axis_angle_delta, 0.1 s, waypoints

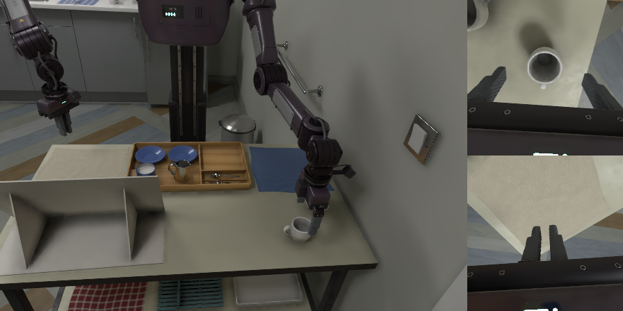R 286 -377 163, 0 0 -100, 87 -49 0, 11. L 604 344 100, 0 0 -100, 100 1 0, 110. Base. Camera 1239 42 758, -81 11 -58, 8 99 7

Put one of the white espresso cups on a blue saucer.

right position: 0.0 0.0 0.0; rotation: 0.49 0.08 0.87 0.2
left position: 0.0 0.1 -0.3; rotation: 0.02 -0.15 -0.99 0.4
base: 0.0 0.0 0.0
